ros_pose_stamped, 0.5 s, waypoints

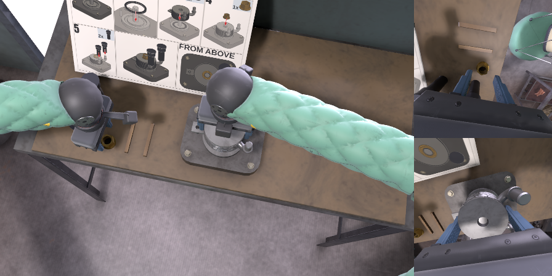R 625 -247 102, -1 0 -100, -22 -98 0, 92. L 623 33 73, 0 1 -100, -96 29 0, 48. Camera 319 -196 1047, 29 -1 -96, -2 -100 1
right_pose: {position: {x: 0.6246, y: -0.2471, z: 0.1022}, orientation: {x: -0.994, y: 0.109, z: 0.006, w: 0.001}}
right_gripper: {position: 0.0918}
left_pose: {position: {x: 0.6230, y: 0.0325, z: 0.0729}, orientation: {x: -0.595, y: 0.803, z: 0.003, w: 0.001}}
left_gripper: {position: 0.0480}

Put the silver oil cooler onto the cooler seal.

right_pose: {position: {x: 0.6241, y: -0.2477, z: 0.0841}, orientation: {x: -0.994, y: 0.109, z: 0.005, w: 0.001}}
right_gripper: {position: 0.0820}
left_pose: {position: {x: 0.6225, y: 0.0329, z: 0.0732}, orientation: {x: -0.595, y: 0.804, z: 0.002, w: 0.001}}
